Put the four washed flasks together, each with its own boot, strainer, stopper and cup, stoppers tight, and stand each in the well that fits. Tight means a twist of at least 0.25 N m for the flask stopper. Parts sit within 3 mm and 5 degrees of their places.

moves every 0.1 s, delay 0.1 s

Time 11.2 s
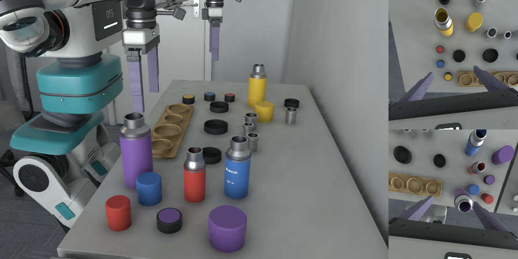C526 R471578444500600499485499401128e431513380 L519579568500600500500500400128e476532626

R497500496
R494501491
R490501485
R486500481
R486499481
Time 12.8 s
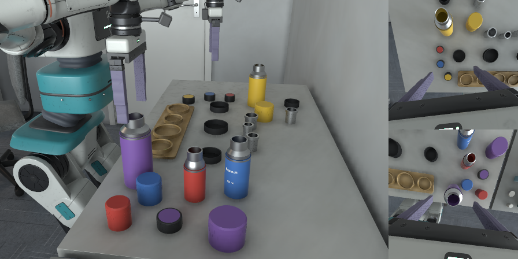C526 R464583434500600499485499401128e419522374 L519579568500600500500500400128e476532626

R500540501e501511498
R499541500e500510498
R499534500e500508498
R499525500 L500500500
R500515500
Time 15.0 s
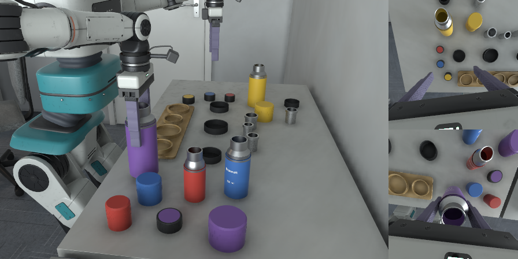C526 R469599442500600499485499401075e434521379 L519579568500600500500500400128e476532626

R530490545e551480534
R532493546e548485538
R531497547e544490540
R533498547e540494542
R534498547e536497545 L500500500
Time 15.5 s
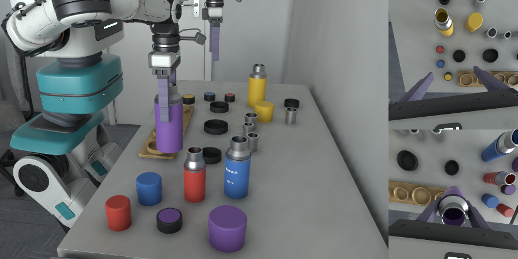C526 R485595466500600498485498401075e461513401 L519579568500600500500500400128e476532626

R535498547e532500546
R536498547e528502547
R536498546e524504547
R535498546e519505547
R532499544e515506547
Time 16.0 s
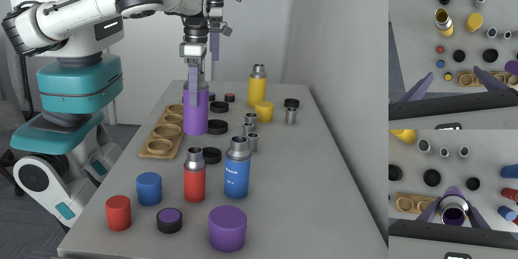C526 R504594492499600498485498401075e476515428 L519579568500600500500500400128e476532626

R528500541
R524502533
R519503523
R513503513
R507502506
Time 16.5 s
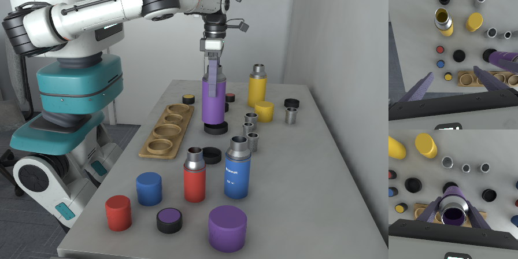C526 R517595511500600499485499401075e480519447 L519579568500600500500500400128e476532626

hold
hold
R501499499
hold
hold
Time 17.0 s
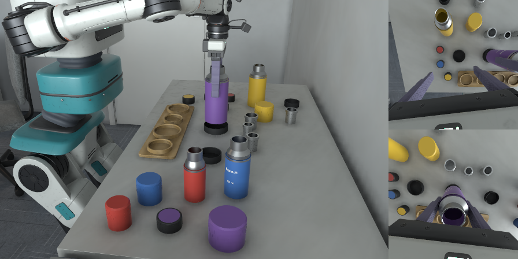C526 R518596511500600499485499401075e480519447 L519579568500600500500500400128e476532626

hold
R500503500
R500507501
R500510501
R500510500
R500510499
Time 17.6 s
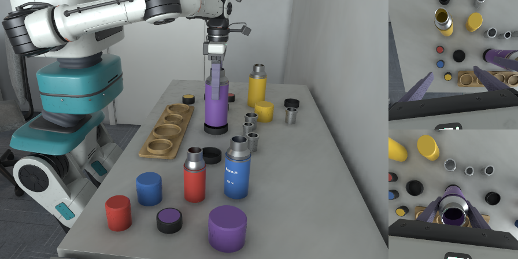C526 R518600512500600499485499401075e481522448 L519579568500600500500500400128e476532626

R500510499
R500508500
R500506501
R500504501
R500503500
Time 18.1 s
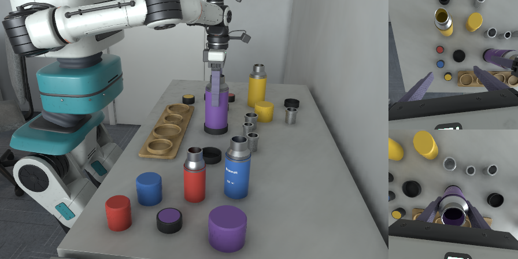C526 R518605512500600499485499401075e481524448 L519579568500600500500500400128e476532626

R500503500
R500504500
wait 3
R499499500
R497494499
R489486497
